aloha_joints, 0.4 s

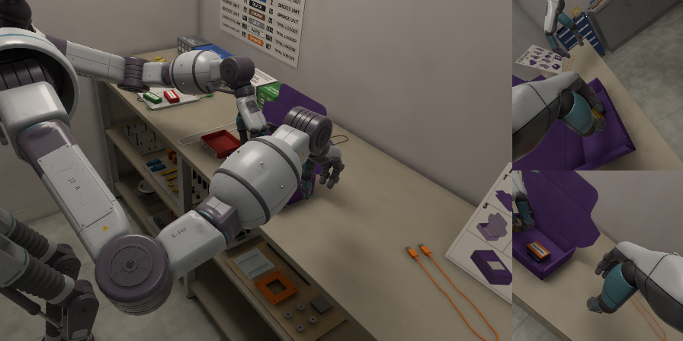R joints 27 69 10 107 72 -71 2, 635 -550 1031, 1 0 -100, 98 21 1, 60, tips 22 18 153, 29 98 155, 6 98 155. L joints 84 10 -64 91 73 -74 -21, 643 -242 968, 0 0 -100, 0 100 0, 20, tips 22 -38 153, 30 -71 152, 5 -85 156. Torso joints 479. Base. Camera -47 -1167 1697, 50 65 -57, 81 -58 6
[1.463, 0.167, -1.110, 1.583, 1.267, -1.292, -0.363, 0.17, 0.022, -0.038, 0.153, 0.030, -0.071, 0.152, 0.005, -0.085, 0.156, 0.469, 1.205, 0.168, 1.874, 1.261, -1.243, 0.031, 0.50, 0.022, 0.018, 0.153, 0.029, 0.098, 0.155, 0.006, 0.098, 0.155, 0.479, 0.000, 0.000, 0.000]

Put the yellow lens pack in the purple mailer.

[1.425, 0.169, -1.127, 1.563, 1.243, -1.257, -0.394, 0.04, 0.018, -0.052, 0.149, 0.030, -0.067, 0.151, 0.006, -0.069, 0.150, 0.470, 1.205, 0.168, 1.874, 1.261, -1.242, 0.030, 0.50, 0.021, 0.018, 0.153, 0.029, 0.097, 0.155, 0.006, 0.098, 0.155, 0.479, 0.000, 0.000, 0.000]
